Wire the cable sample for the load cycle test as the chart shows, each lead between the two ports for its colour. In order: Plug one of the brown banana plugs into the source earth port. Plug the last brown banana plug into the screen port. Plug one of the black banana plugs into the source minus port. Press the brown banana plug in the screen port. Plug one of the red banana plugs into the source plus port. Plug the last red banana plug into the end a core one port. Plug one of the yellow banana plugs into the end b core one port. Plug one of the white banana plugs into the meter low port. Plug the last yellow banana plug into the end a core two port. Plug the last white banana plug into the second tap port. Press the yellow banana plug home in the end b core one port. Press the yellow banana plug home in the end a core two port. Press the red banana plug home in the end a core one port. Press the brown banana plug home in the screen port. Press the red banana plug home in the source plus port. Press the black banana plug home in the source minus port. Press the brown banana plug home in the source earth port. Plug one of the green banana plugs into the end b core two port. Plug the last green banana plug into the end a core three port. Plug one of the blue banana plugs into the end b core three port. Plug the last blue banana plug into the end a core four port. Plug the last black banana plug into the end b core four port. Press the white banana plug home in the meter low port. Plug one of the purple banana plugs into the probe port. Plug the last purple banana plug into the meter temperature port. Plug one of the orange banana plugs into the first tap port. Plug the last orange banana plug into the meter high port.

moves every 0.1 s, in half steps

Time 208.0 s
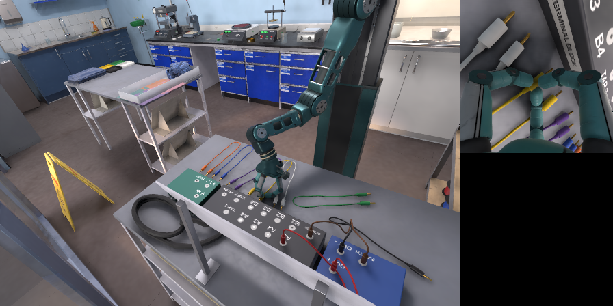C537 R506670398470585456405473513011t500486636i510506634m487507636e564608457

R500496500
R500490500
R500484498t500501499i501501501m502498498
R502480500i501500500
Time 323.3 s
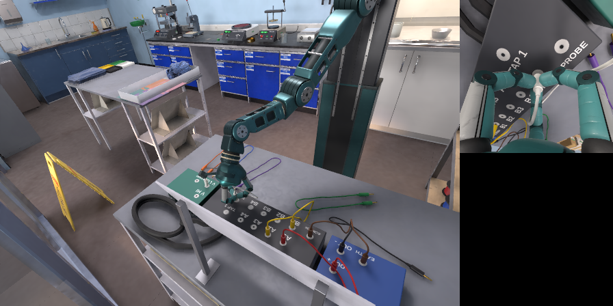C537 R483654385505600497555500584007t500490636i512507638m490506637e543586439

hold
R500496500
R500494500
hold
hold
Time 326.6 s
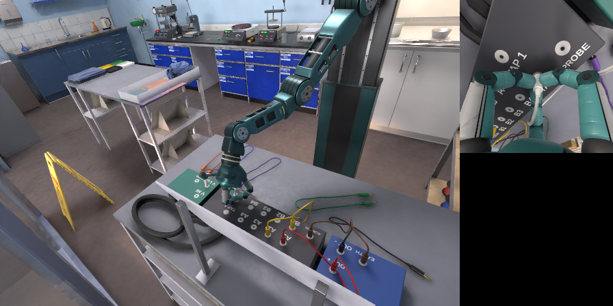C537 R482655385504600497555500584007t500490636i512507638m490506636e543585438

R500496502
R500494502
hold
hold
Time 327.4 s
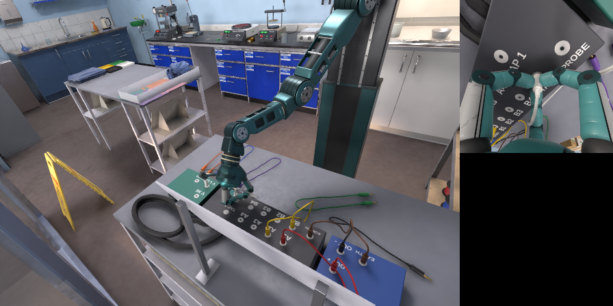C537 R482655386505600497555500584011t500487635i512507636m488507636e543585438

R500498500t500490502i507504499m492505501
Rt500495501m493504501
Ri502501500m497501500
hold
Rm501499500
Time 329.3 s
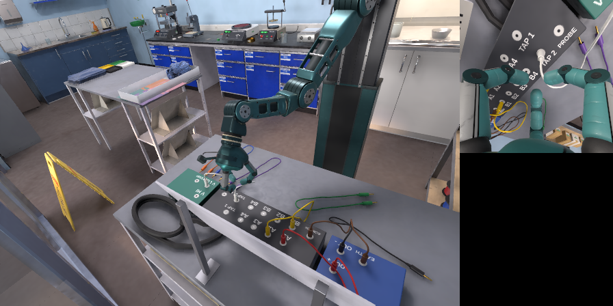C537 R486636383503600497550501587024t500479636i518510636m483510636e546587438

R524492480500470506500
R525500482500466506500
R525502482500464506500
R525502482502464506500
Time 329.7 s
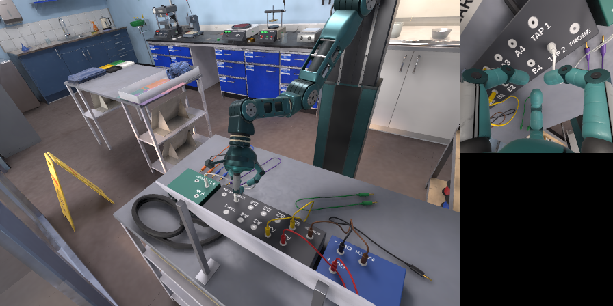C537 R490635380499600498530503595024t500479636i518510636m483510636e548589437

R526498480502466506500
R526498480500466506500
R523500482500466504500
R523500484500466504500
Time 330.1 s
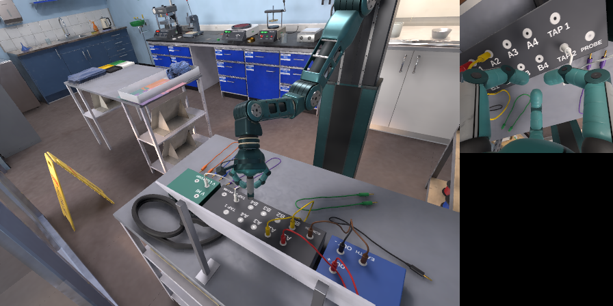C537 R496635375495600497501503600024t500479636i518510636m483510636e549589436

R523500482500466506500
R525500482500466506500
R525500482500466506500
R525500482500466506500
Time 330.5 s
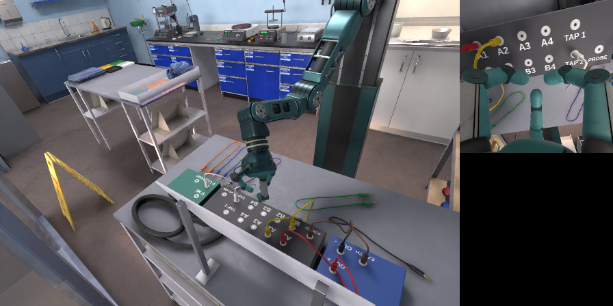C537 R501635372492600496479502598024t500479636i518510636m483510636e551589434

R524500480500466506500
R523500482500468506500
R523500484500468506500
R523500484500468504500
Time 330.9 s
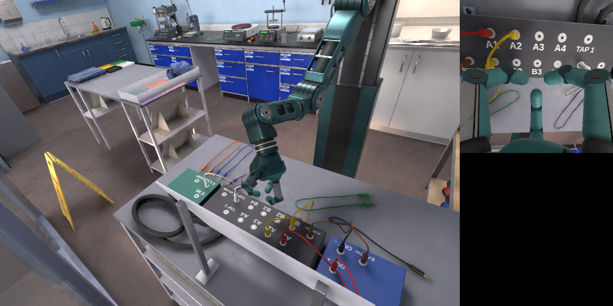C537 R506635367487599492453501588024t500479636i518510636m483510636e552588432

R523500482500466504500
R525500482500466506500
R525500482500466506500
R525500482500466506500
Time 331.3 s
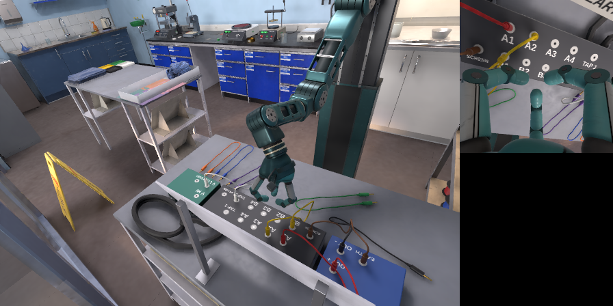C537 R511635363486598489434499575024t500479636i518510636m483510636e553587430

R525500484500466506500
R525500484502466506500
R525500482502466506500
R523500482500466506500
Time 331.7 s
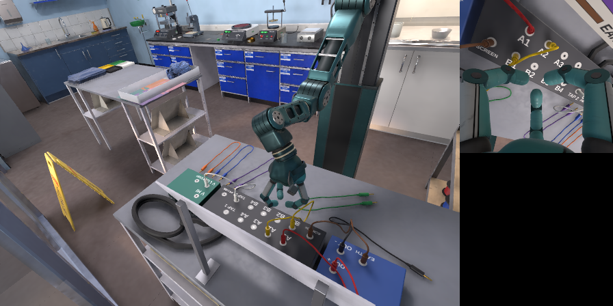C537 R517635359484598485416494553024t500479636i518510636m483510636e554585426

R523502482500466506500
R525510482500466506500
R525520482500468506500
R519534485500476504500
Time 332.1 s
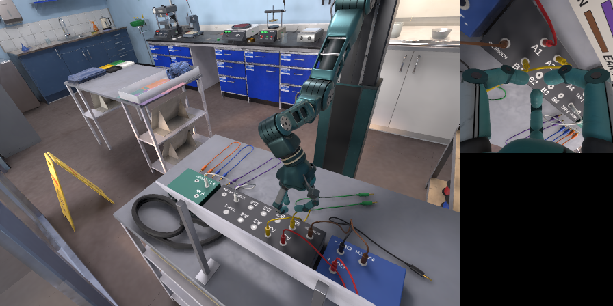C537 R522636355484597481406491533024t500479636i518510636m483510636e556584423

R511546491500484502500
R504556496
R502558500
R500548502
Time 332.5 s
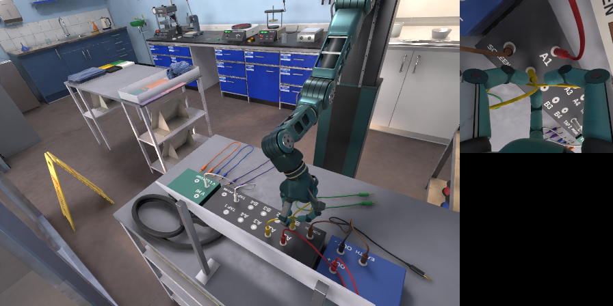C537 R524649353485597480403490524024t500479636i518510636m483510636e555582421

R500532502
R500514500500500502500
hold
hold
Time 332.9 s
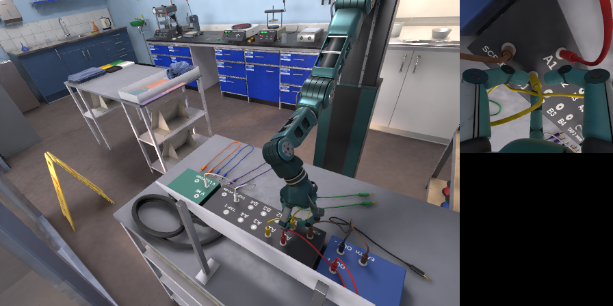C537 R524653354484597480404489524024t500479636i518510636m483510636e555581421

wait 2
Rt500503500i498499500m502499500
R502498498t500505500i496498500m504498500
Ri496498500m504498500
Rt500504500i496498500m504497500
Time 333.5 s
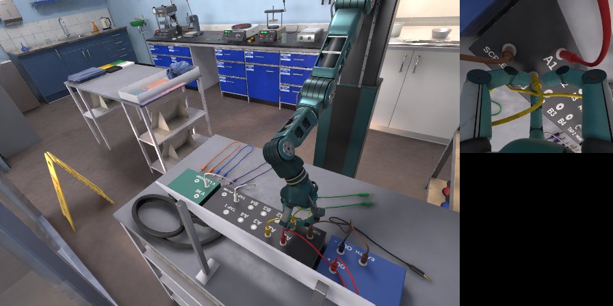C537 R524653353484597480404489524017t500484636i515509636m485508637e555581421

Rt500504500i496498500m504497500
Rt500504500i496498500m504497500
Rt500504500i496498500m500500499
Rt500501499i497498498m504498497
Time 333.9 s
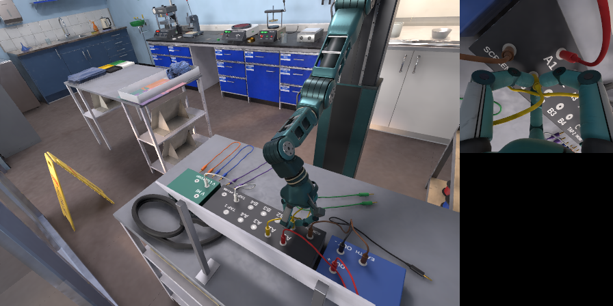C537 R524652353484597480404489524010t500487637i512507637m488507637e555581421

Rt500506494i490494491m511493491
R500504498t500509492i486492488m515491488
R500506498
R500506498m516491488
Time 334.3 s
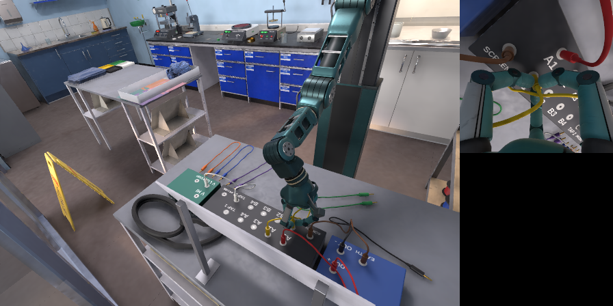C537 R524653353484597480404489524008t500488635i510506635m488507636e555581421

R500510498t500511492i485492487m517490486
R500512498t500512491i484491486m519489484
R500516500t500513491i483490485m520488484
R500518500
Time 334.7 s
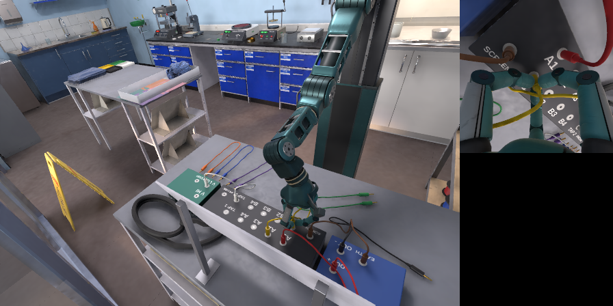C537 R524653354484597480403489524008t500488635i510506635m488507636e555580420

R500520500m519489484
R500522498
R500524500
hold
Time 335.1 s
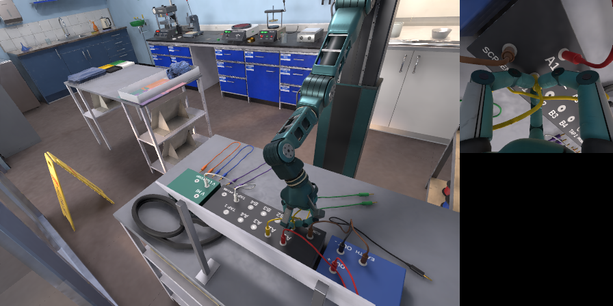C537 R524654353484597480403489524008t500488635i510506635m488507635e555580420

hold
R500520500
R500522500
hold
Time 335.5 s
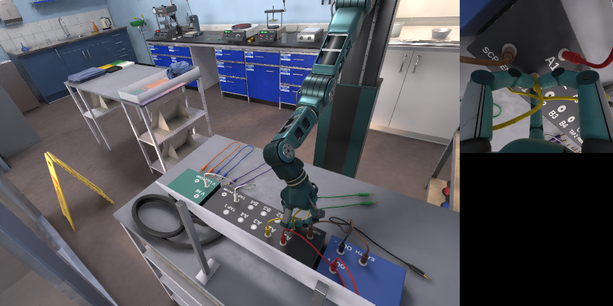C537 R524654353484597479403489524008t500488634i510506635m488507635e554579420

R500522500
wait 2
R500524500
R498526500
hold
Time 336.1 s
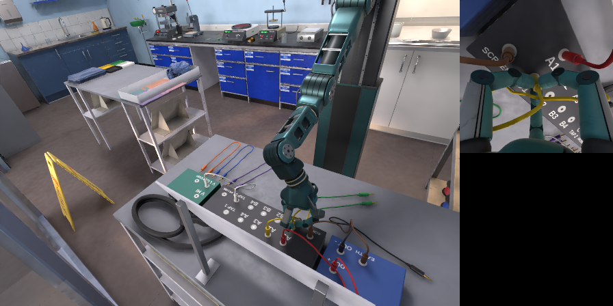C537 R524654353484596479403489524008t500488634i510506635m488507635e554578419

hold
R498518500
R500512500
R500504500
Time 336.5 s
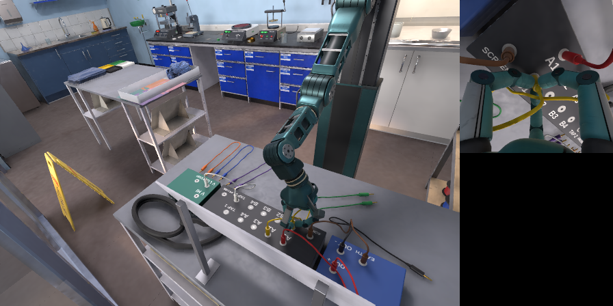C537 R524654353484597480403489524008t500488634i510506635m488507635e554579420

R500496500
R500496500
Rt500511491i484491486m518490485
Rt500509494i488493491m515491489
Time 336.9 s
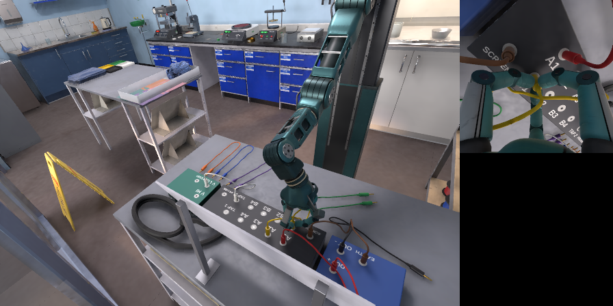C537 R524654354484597480403489524008t500488635i510506635m488507636e555581421

hold
Ri488493490
Rt500509493
R498496498
R498496496
hold
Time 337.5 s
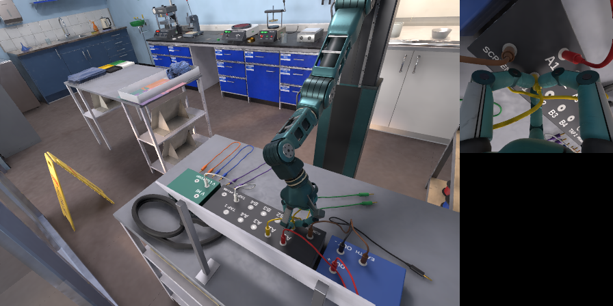C537 R524654354484597480403489524008t500488636i510506636m488507636e555580420

R498496496498500500500t500510492i486492488m517490486
Rt500512491i484491486m519489484
Rt500513490i483490484m520489482
Rt500507495i490494493m511494492
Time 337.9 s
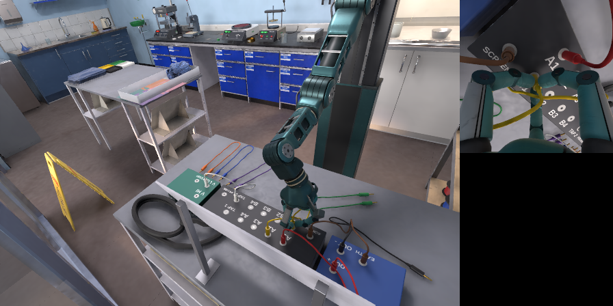C537 R524654354484597480403489524008t500488636i510506636m488507636e555580420

R498498498t500499500i499500500m501500500
Ri501500500m499500500
Rt500498500i501501499m499501500
Rt500498500i502501499m498501500
Rt500497500i502501500m498501500
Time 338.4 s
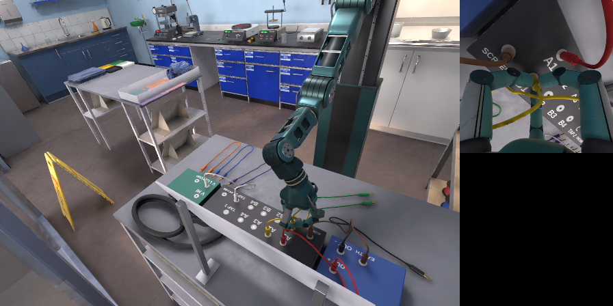C537 R524653353484597479403489524012t500486636i512507636m487508637e555580420

Rt500494500i505503500m495503499
Rm497502499
Ri504502500
hold
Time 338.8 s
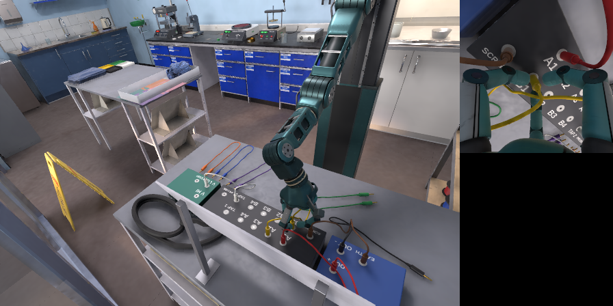C537 R524654353484597479403489524023t500480636i517510636m483510636e555580420

hold
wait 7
R502488502
R502472502
R500456500
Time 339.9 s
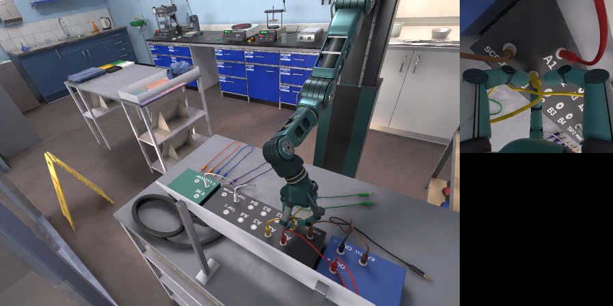C537 R524651353484597479403489524023t500480636i517510636m483510636e556582421

R500448500
R498446500500504500500
R494450500500508498500
R488460497500518496500
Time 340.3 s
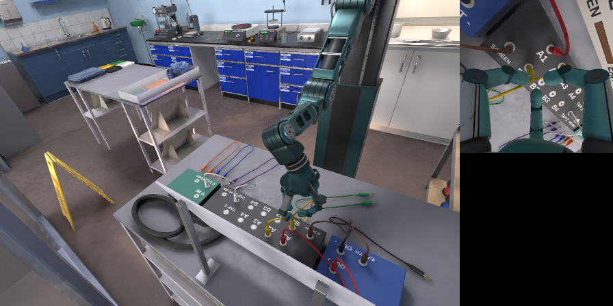C537 R524640353484597480404490527023t500480636i517510636m483510636e556583422

R482470497498528494500
R480480494499532492500
R478488494499532492500
R478496494498532494500
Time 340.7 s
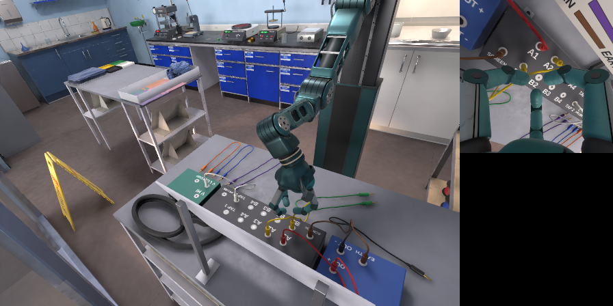C537 R520635352485597483412495547023t500480636i517510636m483510636e554582422

R480500496498532494500
R480500496498534494500
R480498494498534494500
R480498494498534494500
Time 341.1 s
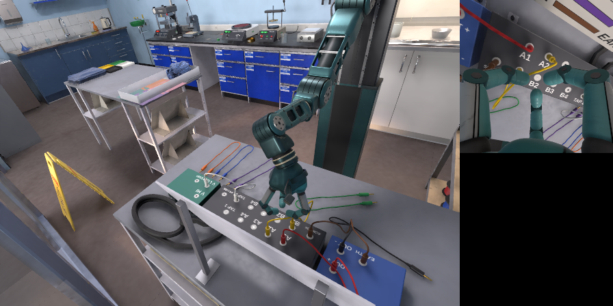C537 R516635352486598485424499565023t500480636i517510636m483510636e553581423

R482500497496532494500
R482500497496532494500
R480500494498534494500
R474502494498534494500
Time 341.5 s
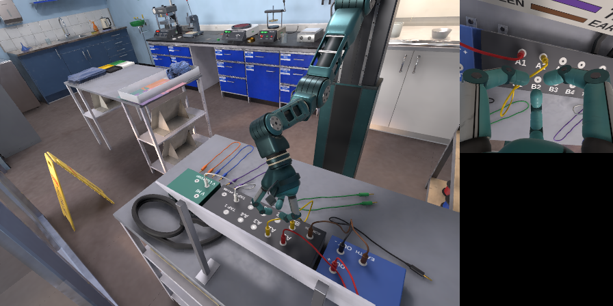C537 R511635351487598487445504584023t500480636i517510636m483510636e552580423

R470506494498530494500
R472510494498522494500
R477510492498516496500
R486508497
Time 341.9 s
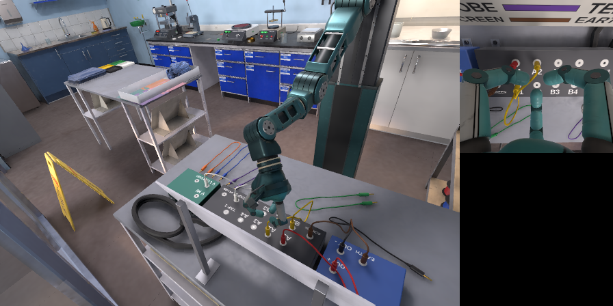C537 R505637349490599489462507592023t500480636i517510636m483510636e548576421

hold
R500500500500500502500
R500500500
R500502500
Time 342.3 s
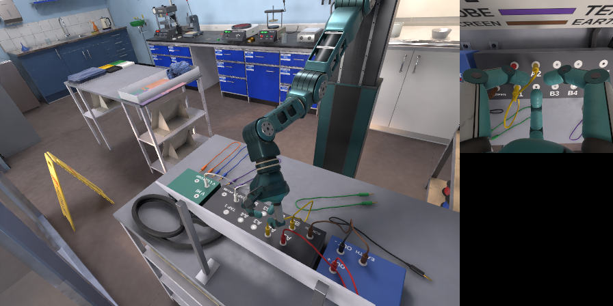C537 R505637349489599489462507592023t500480636i517510636m483510636e548575421

R500510500e500510500
R500526500e500526500
R500542500e500538500
R500550500e498540500
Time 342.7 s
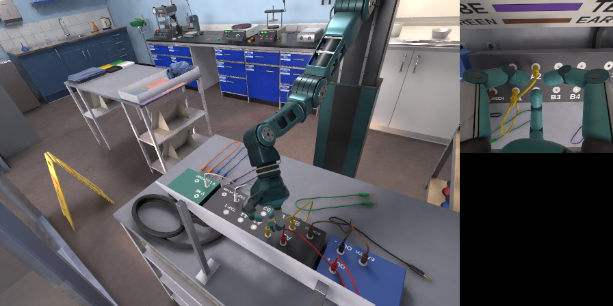C537 R505641349489599489462507592023t500480636i517510636m483510636e548580421

R500548500e498538500
R500542500e500538500
R500532500e500540500
R500520500e500538500
